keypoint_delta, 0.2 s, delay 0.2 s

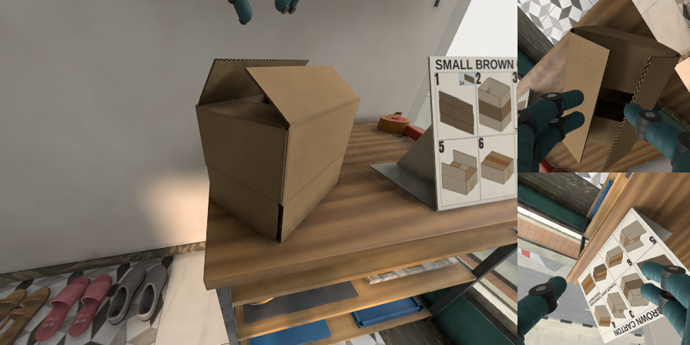R 372 -80 147, 30 91 30, -71 0 71, 71, tips 0 -44 145, 12 43 147, -12 43 147. L 6 -59 274, 16 98 7, -85 10 52, 37, tips 0 28 145, 12 -27 147, -12 -26 146. Base. Head -3 32. Camera 257, 0 53 85, 100 0 0

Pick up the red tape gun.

R500500501502501497496501503t500499500i500500500m500500500 L500501501495500502503499497t500500500i500500500m500500500 B504436569
